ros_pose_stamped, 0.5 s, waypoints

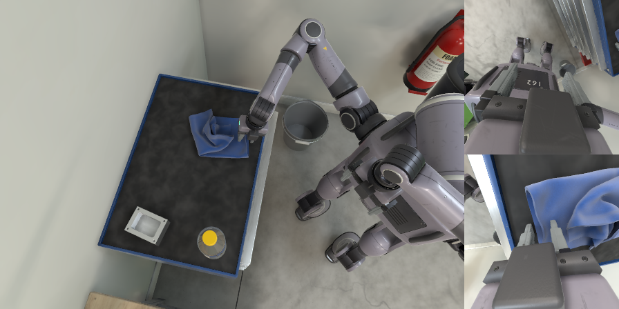R 348 -436 17, 16 -11 -98, 82 -54 20, 36. L 273 -54 293, 0 0 -100, 0 -100 0, 94. Camera 655 -55 1070, -20 -31 -93, -84 54 0
right_pose: {position: {x: 0.3481, y: -0.4362, z: 0.0172}, orientation: {x: 0.877, y: 0.470, z: 0.044, w: 0.088}}
right_gripper: {position: 0.0356}
left_pose: {position: {x: 0.2730, y: -0.0541, z: 0.2930}, orientation: {x: 1.000, y: 0.000, z: 0.001, w: 0.000}}
left_gripper: {position: 0.0940}

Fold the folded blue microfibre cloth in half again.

right_pose: {position: {x: 0.3482, y: -0.4362, z: 0.0102}, orientation: {x: 0.877, y: 0.470, z: 0.040, w: 0.090}}
right_gripper: {position: 0.0000}
left_pose: {position: {x: 0.2738, y: -0.0549, z: 0.2931}, orientation: {x: 1.000, y: 0.000, z: 0.000, w: 0.000}}
